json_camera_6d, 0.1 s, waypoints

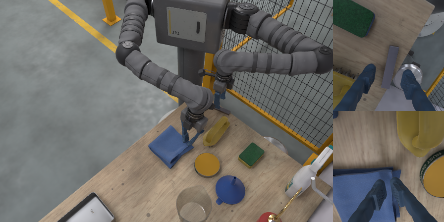R 92 124 1167, -9 68 73, 75 52 -40, 8. L 239 -47 1260, 5 57 82, 48 -73 48, 44. Camera 1086, -5 -57 -82
{"right": {"position": [0.092, 0.124, 1.167], "rotation": [0.650, -0.510, 0.563, 0.754, 0.524, -0.397], "gripper": 0.008}, "left": {"position": [0.239, -0.047, 1.260], "rotation": [-0.874, -0.374, 0.312, 0.484, -0.730, 0.482], "gripper": 0.044}}

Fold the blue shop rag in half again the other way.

{"right": {"position": [0.090, 0.131, 1.178], "rotation": [0.665, -0.551, 0.504, 0.747, 0.481, -0.458], "gripper": 0.034}, "left": {"position": [0.239, -0.047, 1.259], "rotation": [-0.869, -0.379, 0.319, 0.493, -0.724, 0.483], "gripper": 0.045}}
